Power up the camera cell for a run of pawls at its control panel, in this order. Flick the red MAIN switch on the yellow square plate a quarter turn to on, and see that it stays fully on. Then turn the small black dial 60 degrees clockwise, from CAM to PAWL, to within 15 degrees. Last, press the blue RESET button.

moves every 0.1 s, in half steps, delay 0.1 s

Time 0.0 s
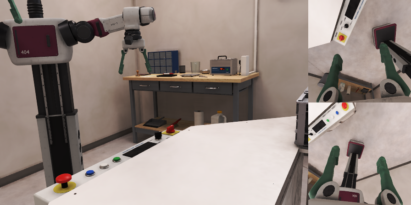C511 R390473437500600500401500485100e351437478 L481518503500600500401500485100e490455561

hold
R500504500 L500504500
R500512500e500512500 L500512500e500512500
R500524500e500524503 L500524500e498520499
R499536502e500536500 L500534500e500534500
R499544502e498552496 L498544499e503550500
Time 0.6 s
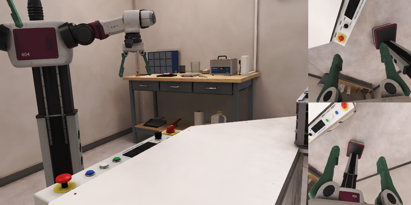C511 R390480437500600500401500485100e351442478 L481525503500600500401500485100e490461561

R500554500e498560493 L498554499e504564501
R500556500e500556494 L500554500e504564501
R499548502e498546499 L500546500e500550500
R499544502e500544500 L500544500e500546500
R497542503e500544500 L499544502e500544500
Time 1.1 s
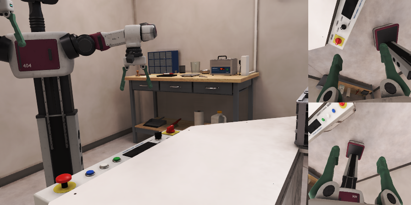C511 R390493436500600500401500485100e351457477 L481539503500600500401500485100e491476561

R496544502e500544500 L499544502e500546500
R497544500e500544500 L500542500e500542500
R500544500e500544500 L500544500e500544500
R500544500e500544500 L500544500e500544500
R499544502e500544500 L500544500e500546500
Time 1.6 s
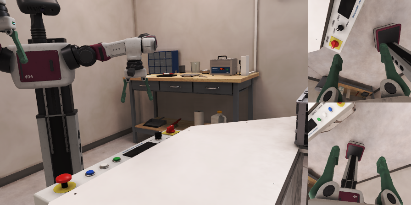C511 R390504436500600500401500485100e351469477 L481550503500600500401500485100e491488561

R499546502e500544500 L500544500e500546500
R499544502e500544500 L500544500e500542500
R499538502e500536503 L500536500e497530500
R499526502e501520508 L500526500e496514499
R499512502 L497514500
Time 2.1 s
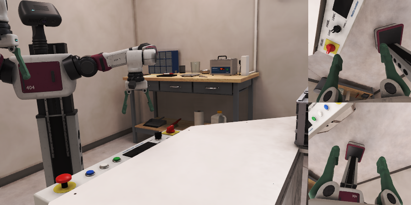C511 R390515436500600500401500485100e351479478 L481561503500600500401500485100e490498561

hold
L499500502
hold
hold
hold
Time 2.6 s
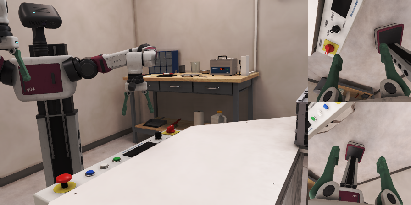C511 R390515437500600500401500485100e351480478 L481561503500600500401500485100e491498561

L500502500500494500500
Re500496503 L500504500500488500496
L502506501500482500500
R500500500 L503508503500476500491
L506510502500470500500
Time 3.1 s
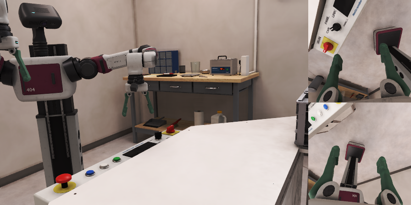C511 R390515437500600500401500485100e351480478 L481562504500600500405500469091e491499562

L509514502500464500490
L510514501500462500500
L513514500500462500494
L514514502500462500500
L516514503500462500493
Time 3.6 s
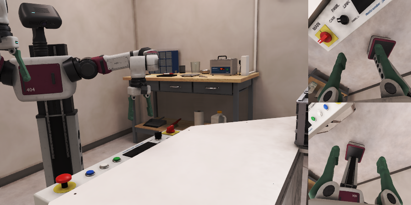C511 R390515437500600500401500485100e351479479 L485566504500600500422500437076e491503562

L517512502500462500500
L517512502500462500493
L521510503500462500500
L523508504500462500493
L523506504501462498500
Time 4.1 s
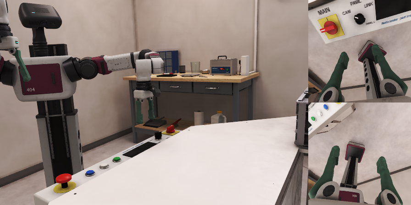C511 R390515437500600500401500485100e351479479 L490569505499600500447500415057e491504563

L523506504500462497493
L524504505498462499500
L524502505500462500495
L524500505500462500500
L526500504500462500496
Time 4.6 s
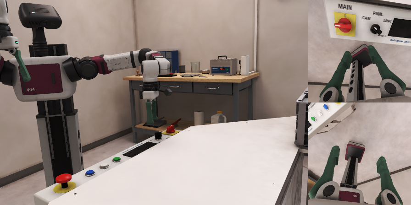C511 R390515437500600500401500485100e351479479 L497570506500600500481500402045e491503564

L526498507500462500500
L526498507500462500500
L524500505500464500500
L523500504500462500500
L524502503501462498500
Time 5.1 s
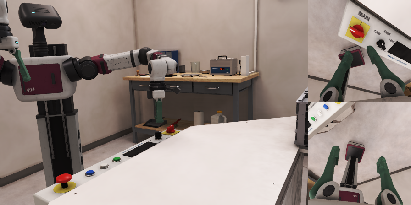C511 R390515437500600500401500485100e351479479 L504570508499600500521500402040e491503564

L523502501501462498503
L521500500500462500500
L521498500500462500500
L520498501500462497500
L519500503500462497495
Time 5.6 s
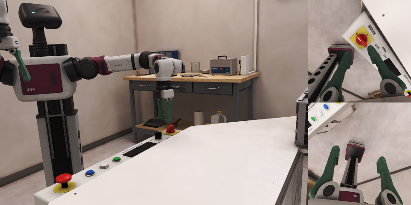C511 R390515437500600500401500485100e351479479 L510570508500600500552500414043e492507564

L516500503500462500500
L511500502500464500500
L510500501500468500505
L509502502500474500500
L504500501500480500500
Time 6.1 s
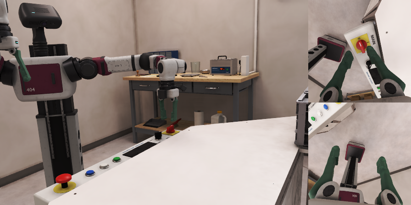C511 R390516437500600500401500485100e351479479 L513570508500600500576500435038e492509563

L502500501500486500500
hold
L500500500500498500500
hold
hold
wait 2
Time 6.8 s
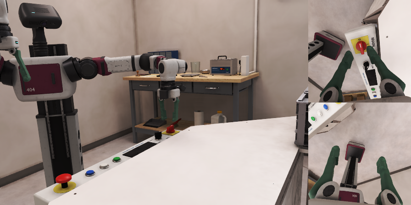C511 R390515437500600500401500485100e351479479 L514570508499600500580500440038e492509563

L500500500500500500503
L500506500500500500503
L498510499500500500496
L498510499
L500510500
L500512500501500498491
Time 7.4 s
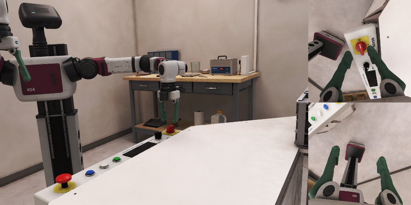C511 R390516437500600500401500485100e351479479 L514572508499600500580500440034e492512563

L501512498
L500510497
L500510497500500500497
L500510500
L500510500
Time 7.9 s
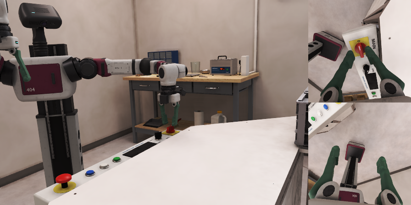C511 R390516437500600500401500485100e351479479 L514575508500600500580500440029e492515563

L498510499
L500508497
L501508498
L500510500498502499503
L500512500498502499497
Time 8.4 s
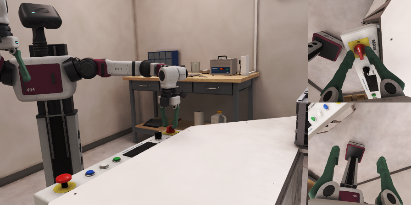C511 R390516436500600500401500485100e351479479 L514578508500600500580500440029e492518562

L500510500500500500500
L500508500
hold
hold
hold
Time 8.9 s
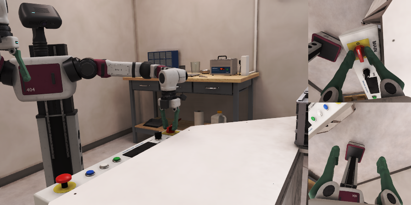C511 R390515437500600500401500485100e351479479 L514580508500600500580500440026e492519562

hold
hold
L498500499500500500474
hold
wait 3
L499498502
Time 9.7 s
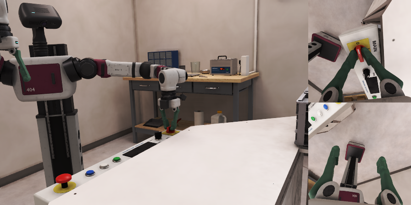C511 R390516436500600500401500485100e351479479 L514580507500600500580500440010e492519562

hold
hold
hold
hold
L499498502500512500500
L499498502500528500500
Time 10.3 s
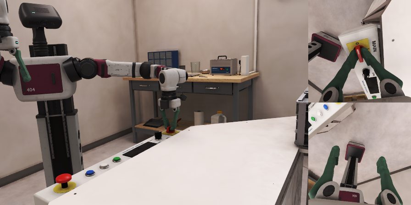C511 R390516436500600500401500485100e351479479 L514580507500600500578500437009e492519562

L499498502500544500500
L499498502500556500500
L499500502500560500500
L499500502500560500500
L499500502500560500500
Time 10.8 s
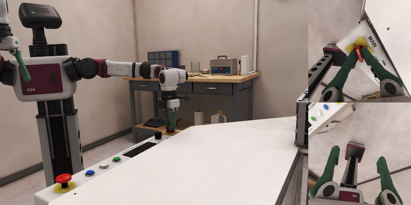C511 R390516436500600500401500485100e351479479 L514580507500600500544500410009e492520562

L499498502500560500500
L497500503500560500500
L497500503500558500500
L499500502500558500500
L497498500500560500500
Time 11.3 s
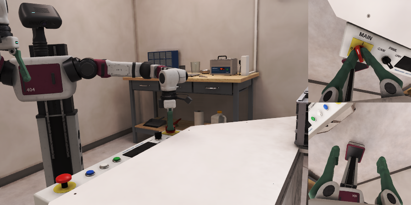C511 R390516436500600500401500485100e351479479 L514580507500600500484500401009e492519562

L497498500500560500500
L497498503500558500500
L497498503500546500500
L497500503500532500500
L497500503500518500500
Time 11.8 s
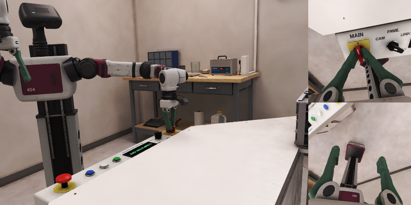C511 R390516436500600500401500485100e351479479 L514580507500600500440500420009e492519562

hold
hold
hold
hold
hold
hold
hold
L499498502500500500500
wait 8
L499498502500500500518
hold
hold
hold
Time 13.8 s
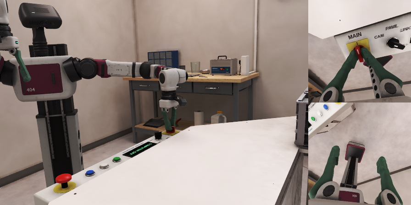C511 R390516436500600500401500485100e351479479 L514580507500600499439500421010e492519562

hold
L500500500
hold
hold
L500496500
L500488500500502500500
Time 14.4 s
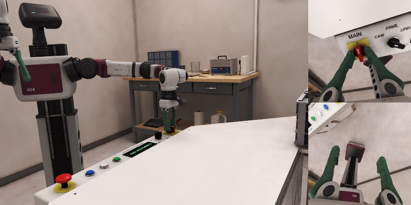C511 R390516437500600500401500485100e351479479 L514580507500600499439499421028e492519562

L500480503
L500474500
L500472500
L498474499
L498482499
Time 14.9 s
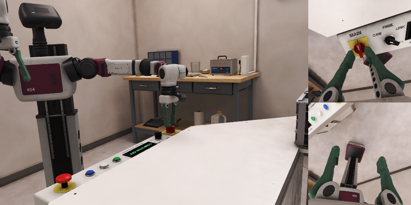C511 R390516437500600500401500485100e351479479 L514574507500600499438500421028e492514562

L500490500
hold
hold
hold
L495500496500492500500
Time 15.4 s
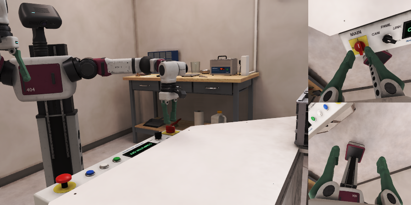C511 R390516437500600500401500485100e351479479 L514572507500600499438500421028e492513562

L491500492500484500500
L488502487500476500500
L486502483500468500500
L484500481500464500500
L483500480500464500500
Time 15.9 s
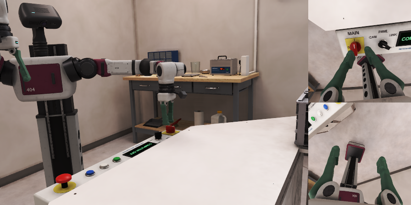C511 R390516437500600500401500485100e351479479 L511572503500600499460500408028e492516560

L483498480500466500500
L484498478500466500500
L484498478500466500500
L484498478500466500500
L483500480500466500500
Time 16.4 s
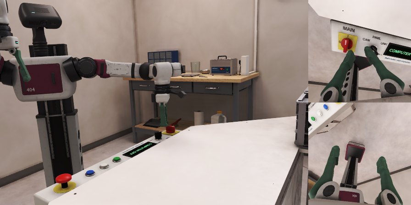C511 R390515437500600500401500485100e351479479 L507572497500600500492500400028e492521555

L484500481500464500500
L484500481500464500500
L486500480500466500500
L484504478500466500500
L486506480500466500500
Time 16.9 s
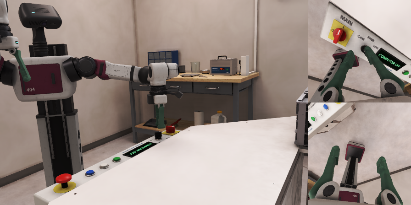C511 R390515437500600500401500485100e351479479 L503573492500600500525500403028e491526549

L486510485500472500500
L488514490499480502500
L494518495
L498520499500498500500
L499520502
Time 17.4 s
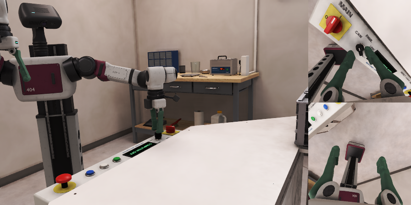C511 R390515437500600500401500485100e351479479 L500577489500600500540500408028e490530547

L499518502
L500512500
L500508500
L500504500
hold
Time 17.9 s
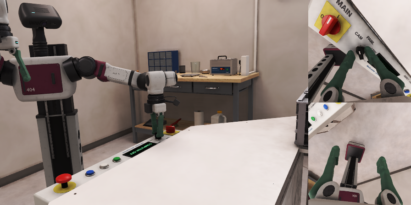C511 R390516437500600500401500485100e351479479 L500580489500600500540500408028e489532547

hold
L502500501500500500488
L504500501500500500472
hold
L500500500
hold
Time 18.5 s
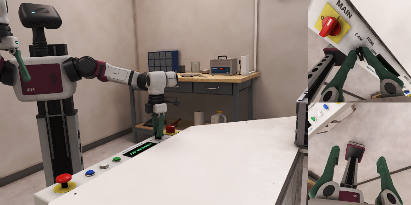C511 R390516436500600500401500485100e351479479 L501580489500600500540500408010e489532547

hold
hold
hold
hold
L497498503500510500500
